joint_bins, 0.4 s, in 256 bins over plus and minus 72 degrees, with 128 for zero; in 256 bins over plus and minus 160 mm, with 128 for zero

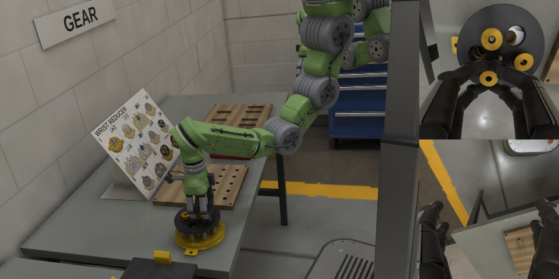R joints 31 -38 94 62 105 165 -16, 376 -371 144, 0 0 -100, 0 100 0, 126, tips 18 -74 147, 18 74 147, -18 74 147, -18 -74 147. L joints 63 16 25 76 110 160 157, 292 620 67, 0 0 -100, 36 -93 0, 0, tips 19 6 146, 18 -7 146, -18 -7 146, -18 6 146. Torso joints 762. Base. Camera -330 1333 761, 55 -71 -44, -82 -56 -14

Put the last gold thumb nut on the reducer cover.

128 128 128 128 128 128 128 255 128 128 128 128 128 128 128 128 128 128 128 128 128 129 126 129 130 126 130 0 127 125 127 128 132 125 128 132 126 128 125 126 128 128 128 128
